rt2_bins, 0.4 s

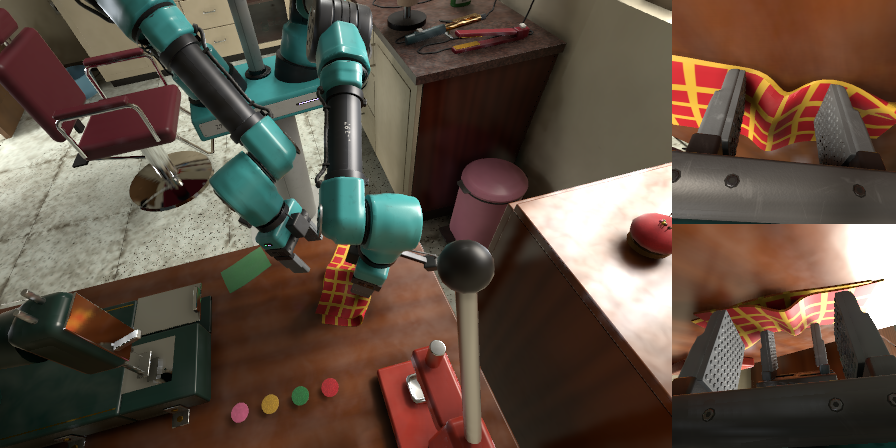R 725 -41 55, 25 36 -90, -81 59 1, 67. L 803 53 18, -14 -20 -97, 81 -58 0, 52. Camera 1113 -47 599, -62 12 -78, 32 94 -11

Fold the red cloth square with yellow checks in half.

0 141 147 113 136 123 128 92 128 128 128 125 131 128 114
